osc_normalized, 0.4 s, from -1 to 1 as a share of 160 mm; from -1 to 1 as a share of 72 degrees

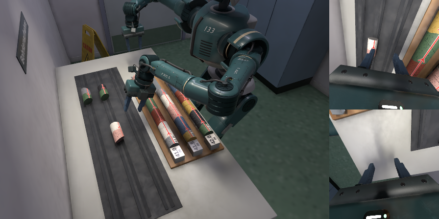R 343 -318 108, 1 0 -100, 100 1 1, 56. L 494 142 101, 39 -1 -92, -92 0 -39, 51. Base. Camera 626 800 732, -27 -66 -70, -92 39 -1

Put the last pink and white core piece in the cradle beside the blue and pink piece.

[0.000, 0.000, 0.000, 0.000, 0.000, 0.000, -0.02, 0.298, 0.175, -0.134, -0.003, -0.064, 0.000, 0.07, 0.000, 0.000, 0.000]
